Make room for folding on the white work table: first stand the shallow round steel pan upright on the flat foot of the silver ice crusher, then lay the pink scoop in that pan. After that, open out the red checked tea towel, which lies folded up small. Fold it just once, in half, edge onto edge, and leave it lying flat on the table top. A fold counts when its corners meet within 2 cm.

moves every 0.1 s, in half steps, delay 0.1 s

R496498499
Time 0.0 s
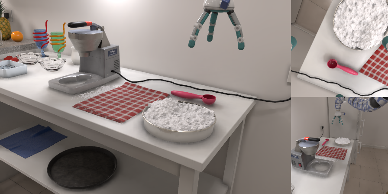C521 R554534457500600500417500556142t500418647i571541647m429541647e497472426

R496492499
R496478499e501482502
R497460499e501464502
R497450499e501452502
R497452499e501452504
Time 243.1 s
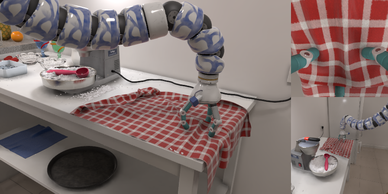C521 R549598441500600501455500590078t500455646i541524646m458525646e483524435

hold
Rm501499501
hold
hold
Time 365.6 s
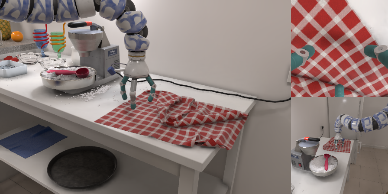C521 R495593476500600499515501599090t500447647i546526647m454526647e430514465

R496532499
R496522499
hold
hold
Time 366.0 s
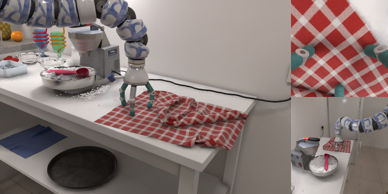C521 R495598476500600499515501599090t500447647i546526647m454526647e431517464

R491502518500502500500i500501500
R481502536500504500500
R472502559500506500500
R465502569500506500500
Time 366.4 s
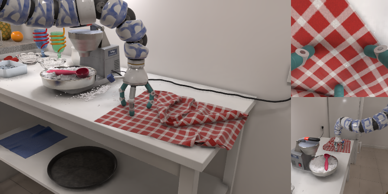C521 R494598479500600500516500599090t500447647i545526647m453526646e429516466

R462500574500506500500m501501500
R460500575500506500500m502502500
R462500568500506500500i502502500e482486527
R467500558500506500500e487486524
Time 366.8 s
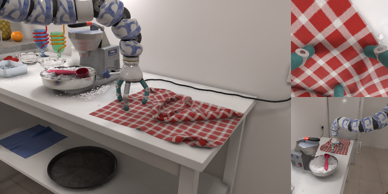C521 R488598491500600500520500598090t500447647i545526646m454526646e426514471

R477500538m501501501
hold
hold
hold
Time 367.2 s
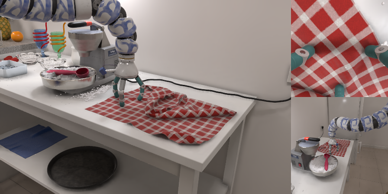C521 R485598497500600500522500598091t500447647i546527646m454527647e425513473

Ri501500500
Rm502501500
R496492501
R496472501
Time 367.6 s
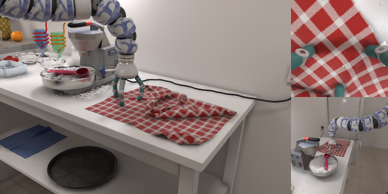C521 R485598497500600500522500598091t500447647i546527646m454527647e425513473

R506444500i500499500m501500500
R525420498499500498500m499499500
R552412497501500497500
R582420499502500495500i499500500
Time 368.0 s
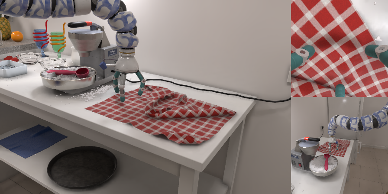C521 R487589497500600500522500598090t500447647i547527646m455527647e426508475

R608430499504500494500
R618436497504500494500
R608444499504500494500e597466487
R586456498
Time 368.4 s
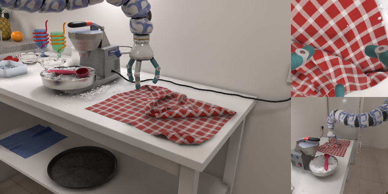C521 R505578497503600502522497598090t500447647i546527646m454526647e441503474

R563466499
R535480498
hold
hold
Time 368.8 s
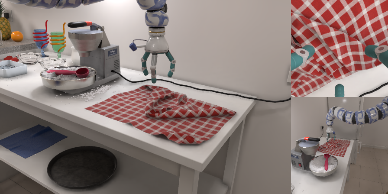C521 R515573497505600503522496597090t500447647i546527646m454526647e449500472

hold
hold
hold
hold
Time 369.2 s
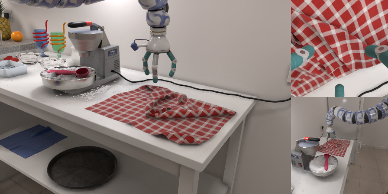C521 R515573497505600503522496597090t500447647i546527646m454526647e449500472

hold
hold
hold
hold
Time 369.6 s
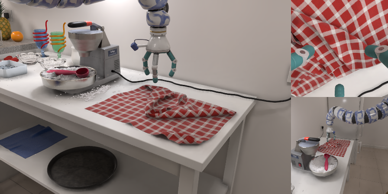C521 R515573497505600503522496597090t500447647i546527646m454526647e449500472

hold
hold
hold
hold
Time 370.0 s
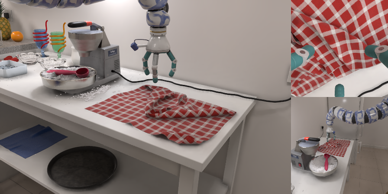C521 R515573497505600503522496597090t500447647i546527646m454526647e449500472

hold
hold
hold
hold
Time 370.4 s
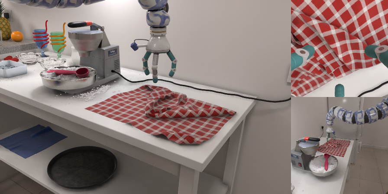C521 R515573497505600503522496597090t500447647i546527646m454526647e449500472

hold
hold
hold
hold
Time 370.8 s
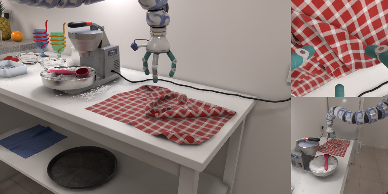C521 R515573497505600503522496597090t500447647i546527646m454526647e449500472

hold
hold
hold
hold
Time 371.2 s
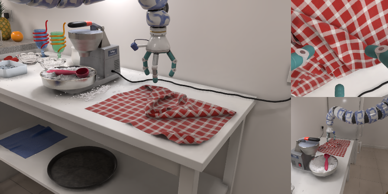C521 R515573497505600503522496597090t500447647i546527646m454526647e449500472

hold
hold
hold
hold
